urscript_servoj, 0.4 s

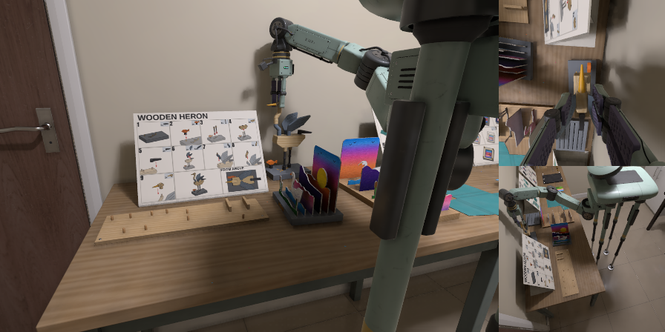R joints 25 115 -79 60 -72 112 -58, 805 88 293, 0 0 -100, 99 15 0, 30. Torso joints 618. Base. Camera -156 398 364, 93 -19 -31, -20 -98 1
servoj([0.4303, 2.0126, -1.3749, 1.0399, -1.2622, 1.9489, -1.0055])
rq_move(190)
set_torso([0.618])
set_base([0.000, 0.000, 0.0000])

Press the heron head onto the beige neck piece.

servoj([0.4227, 2.0238, -1.3727, 1.0187, -1.2602, 1.9619, -1.0148])
set_base([0.000, 0.000, -0.0001])
